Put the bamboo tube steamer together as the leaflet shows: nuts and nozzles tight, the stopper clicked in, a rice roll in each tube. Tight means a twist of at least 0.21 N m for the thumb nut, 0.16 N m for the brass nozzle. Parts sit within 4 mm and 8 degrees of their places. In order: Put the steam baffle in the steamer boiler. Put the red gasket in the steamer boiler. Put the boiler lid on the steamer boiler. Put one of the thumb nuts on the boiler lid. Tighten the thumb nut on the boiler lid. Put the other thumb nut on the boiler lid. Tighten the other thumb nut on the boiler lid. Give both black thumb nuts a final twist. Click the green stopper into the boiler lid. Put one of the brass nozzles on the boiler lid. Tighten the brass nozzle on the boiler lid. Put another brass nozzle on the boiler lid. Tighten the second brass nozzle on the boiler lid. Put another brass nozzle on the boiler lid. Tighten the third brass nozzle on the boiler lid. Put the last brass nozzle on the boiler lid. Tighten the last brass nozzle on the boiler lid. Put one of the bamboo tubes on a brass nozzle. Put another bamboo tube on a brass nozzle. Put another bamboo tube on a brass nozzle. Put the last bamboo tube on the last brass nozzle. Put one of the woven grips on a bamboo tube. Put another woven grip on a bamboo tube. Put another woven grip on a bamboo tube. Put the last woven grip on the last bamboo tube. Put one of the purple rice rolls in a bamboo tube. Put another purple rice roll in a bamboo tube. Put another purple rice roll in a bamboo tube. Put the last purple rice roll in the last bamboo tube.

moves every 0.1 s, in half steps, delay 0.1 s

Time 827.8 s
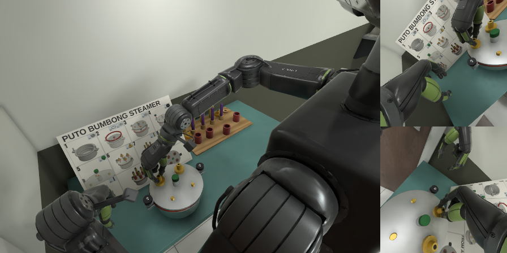C538 R465633351500600499414500449000t505536625i524556626m506545574r490541565l478539559e546568407 L438626315500600500536500407041t515481624i523425625m506425625r490460566l478461560e485633266

Rt510504498i495497498
Rt510505498i495496498
hold
Rt507507499
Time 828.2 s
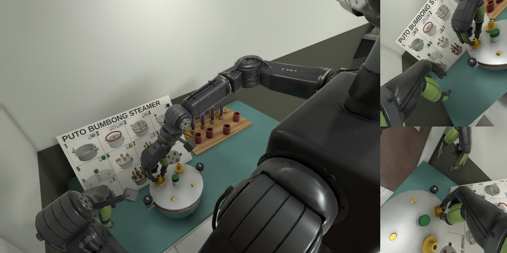C538 R465633351500600499414500449004t511533625i517559626m506545574r490541565l478539559e546568407 L438626315500600500536500407041t515481624i523425625m506425625r490460566l478461560e485633266

Rt504498500i498503500
Rt504495500i499505500
R504498500t501496500i500505500
Rt495498500i505502500
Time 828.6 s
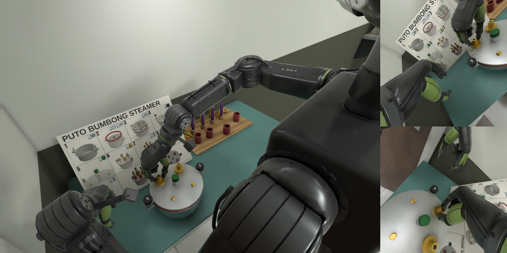C538 R465633351500600499414500449009t516530625i515563626m507545574r490541565l478539559e546568407 L438625315500600500536500407041t515481624i523425625m506425625r490460566l478461560e485633266

Rt489502500i511498500
Rt487506500i512495500
R502498500t491507500i509493500
Rt498508500i502493500
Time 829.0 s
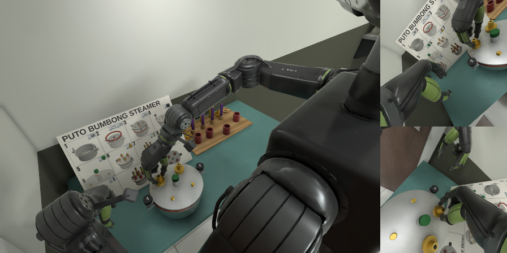C538 R465633351500600499414500450007t504532625i527561626m506545574r490541565l478539559e546568407 L438626315500600500536500407041t515481624i523425625m506425625r490460566l478461560e485633266

Rt504508500i497492499
Rt507508499i495492498
Rt507505500i496495499
Rt507504499i497497499
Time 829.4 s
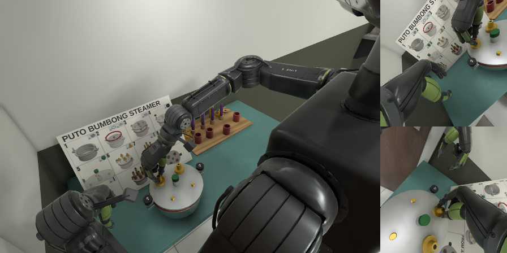C538 R465633351500600499414500450000t504537625i526554626m506545574r490541565l478539559e546568407 L438626315500600500536500407041t515481624i523425625m506425625r490460566l478461560e485633266

Ri496497498
Rt508503499i496497498
Rt509504499i495497498
Rt510504499i495497499
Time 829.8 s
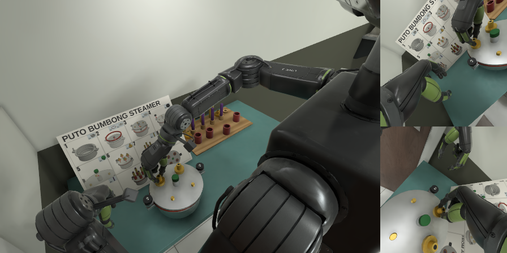C538 R465634351500600499414500449000t505535625i523557626m506545574r490541565l478539559e546568407 L438626315500600500536500407041t515481624i523425625m506425625r490460566l478461560e485633266

Rt510505498i495496498
Rt510506498
Rt509507498
Rt505499500i498502500
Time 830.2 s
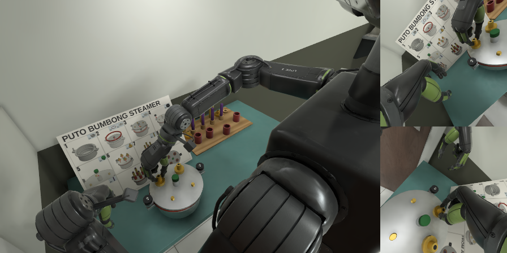C538 R465634351500600499414500449005t512533625i517560626m506545574r490541565l478539559e546568407 L438626315500600500536500407041t515481624i523425625m506425625r490460566l478461560e485633266

Rt504496500i499505500
Ri499505500
Rt497497500i503503500
Rt491500500i509500500
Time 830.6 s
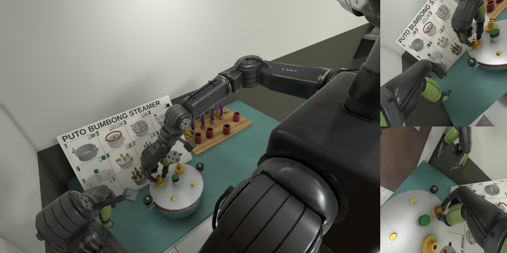C538 R465633351500600499414500450011t516529625i515564626m506545574r490541565l478539559e546568407 L438625315500600500536500407041t515481624i523425625m506425625r490460566l478461560e485633266

Rt487504500i512496500
Rt488507500i511494500
Rt495508500i505493500
Rt502508499i499492499
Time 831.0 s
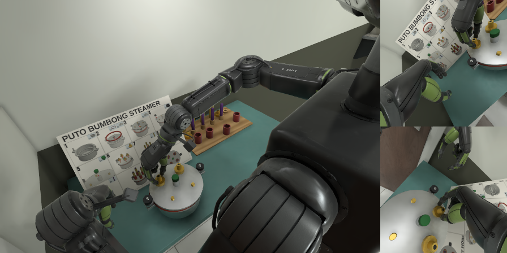C538 R465633351500600499414500450005t502533625i529560626m506545574r490541565l478539559e546568407 L438626315500600500536500407041t515481624i523425625m506425625r490460566l478461560e485633266

Rt507509499i495491498
Rt507505500i495494499
hold
Rt506503500i497497499
Rt507503499i497498498
